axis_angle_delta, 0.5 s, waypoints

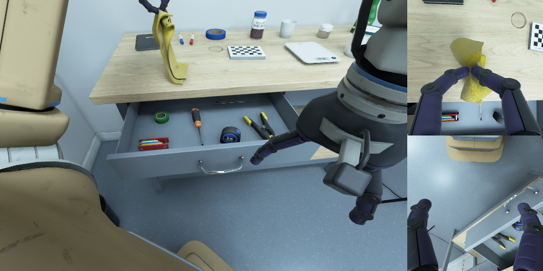R 284 12 258, 0 0 -100, 0 100 0, 126, tips 0 -74 146, 0 74 147. L 523 551 372, 44 28 -85, 74 -65 17, 0, tips 0 2 145, 0 -15 145. Camera 98 51 495, 53 42 -74, 62 -79 0

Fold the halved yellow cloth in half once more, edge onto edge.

right position: 0.0 0.0 0.0; rotation: 0.60 -0.80 0.03 0.1
left position: -5.4 5.3 -5.6; rotation: 0.01 1.00 0.07 6.5; gripper: 0.0; thumb: 0.0 -2.3 -1.5; index: 0.0 3.5 -1.9
